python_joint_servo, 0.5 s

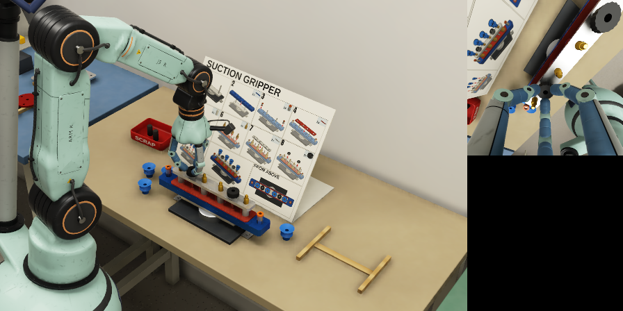R joints -5 -9 127 -1 53 165, 301 28 977, -1 0 -100, -93 -36 1, 19, tips 0 -18 146, 16 9 145, -15 9 146. Torso joints 191. Base. Camera -428 -1112 1966, 49 65 -58, 81 -59 2
arm.servo_j([-0.090, -0.163, 2.209, -0.017, 0.919, 2.877])
arm.gripper.move(0.019)
arm.move_thumb(0.000, -0.018, 0.146)
arm.move_index(0.016, 0.009, 0.145)
arm.move_middle(-0.015, 0.009, 0.146)
torso.move(0.191)
base.move(0.000, 0.000, 0.000)

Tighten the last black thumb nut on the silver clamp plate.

arm.servo_j([-0.091, -0.161, 2.212, -0.018, 0.914, 2.935])
arm.gripper.move(0.004)
arm.move_thumb(0.000, -0.016, 0.145)
arm.move_index(0.013, 0.008, 0.145)
arm.move_middle(-0.013, 0.007, 0.145)
